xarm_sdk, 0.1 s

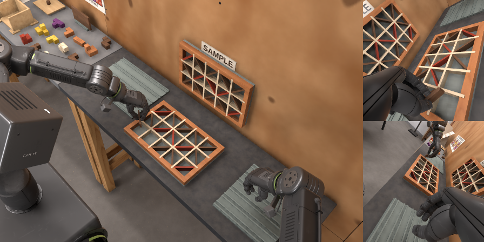R 500 -252 130, 0 0 -100, 17 99 0, 14, tips 13 26 104, 20 53 105, 5 53 105, -9 33 55, -17 33 50. L 484 210 69, 0 -5 -100, -82 57 -3, 1, tips 12 -33 104, 20 -47 105, 5 -47 105, -9 -36 47, -18 -35 42. Base. Camera 41 -435 995, 45 45 -78, 71 -70 0
right.set_servo_cartesian([499.7, -252.3, 130.5, 180.0, -0.2, 170.2])
right.set_gripper_position(147)
right.move_thumb(13.0, 26.2, 104.4)
right.move_index(19.5, 52.6, 105.0)
right.move_middle(5.3, 52.8, 104.8)
right.move_ring(-8.5, 33.4, 55.2)
right.move_little(-17.4, 32.8, 50.0)
left.set_servo_cartesian([484.5, 210.5, 69.1, -178.1, -2.4, -124.7])
left.set_gripper_position(14)
left.move_thumb(12.4, -33.2, 104.5)
left.move_index(19.6, -47.1, 105.2)
left.move_middle(5.2, -47.0, 104.8)
left.move_ring(-8.8, -35.6, 46.9)
left.move_little(-18.1, -35.0, 42.5)
base.move(0.0, 0.0, 0.0)

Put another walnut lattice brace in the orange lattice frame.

right.set_servo_cartesian([499.8, -252.5, 130.4, 179.9, -0.2, 170.2])
right.set_gripper_position(150)
right.move_thumb(13.1, 26.0, 104.5)
right.move_index(19.1, 52.4, 105.0)
right.move_ring(-8.6, 33.5, 54.8)
right.move_little(-17.7, 32.8, 50.3)
left.set_servo_cartesian([473.7, 153.1, 61.5, -177.5, -3.2, -132.2])
left.set_gripper_position(2)
left.move_thumb(14.4, -45.9, 100.0)
left.move_index(18.0, -39.6, 102.7)
left.move_middle(4.7, -40.3, 101.3)
left.move_ring(-9.0, -35.8, 46.6)
left.move_little(-17.4, -34.1, 43.0)
base.move(0.0, 0.1, 0.0)
